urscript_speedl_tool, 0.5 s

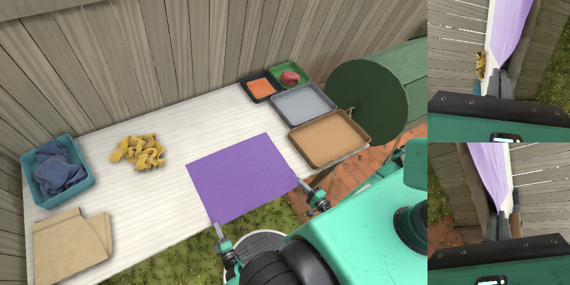R 449 1049 431, -49 18 85, -8 -98 16, 2. L 32 1048 224, -37 18 91, 8 98 -16, 2. Base. Camera 1067, 2 85 53, 100 -2 0

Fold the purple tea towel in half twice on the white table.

speedl(in_tool([-0.005, 0.081, 0.032, 0.49, -0.01, 0.03]), a=5) # right
rq_move(252) # right
speedl(in_tool([-0.004, -0.083, 0.031, -0.49, -0.02, -0.04]), a=5) # left
rq_move(255) # left
set_base([0.000, 0.000, 0.000])
